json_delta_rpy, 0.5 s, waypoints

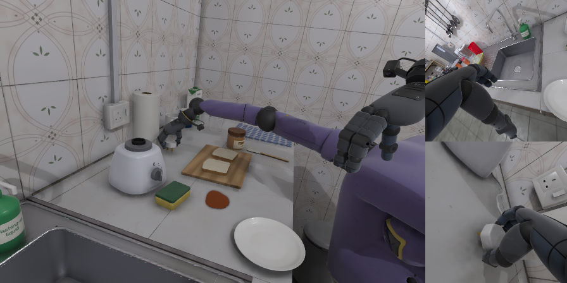R 509 -792 33, 1 -26 -97, 100 2 1, 41, tips 16 10 106, 26 66 106, 7 66 106. L 449 -61 314, 0 0 -100, -100 0 0, 83, tips 17 11 104, 26 -92 107, 7 -92 107. Camera 817 115 436, -46 -81 -36, -89 45 12

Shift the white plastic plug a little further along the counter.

{"right": {"position": {"x": -2.1, "y": 2.4, "z": -4.5}, "rotation": {"roll": 0.6, "pitch": 0.3, "yaw": -0.8}, "grip": 0.31, "thumb": {"thumb_x": 3.0, "thumb_y": 21.9, "thumb_z": -3.1}, "index": {"index_x": 0.0, "index_y": -13.0, "index_z": -3.0}, "middle": {"middle_x": 0.0, "middle_y": -8.3, "middle_z": -1.8}}, "left": {"position": {"x": 0.1, "y": -0.1, "z": -0.1}, "rotation": {"roll": -0.1, "pitch": 0.0, "yaw": 0.0}}}
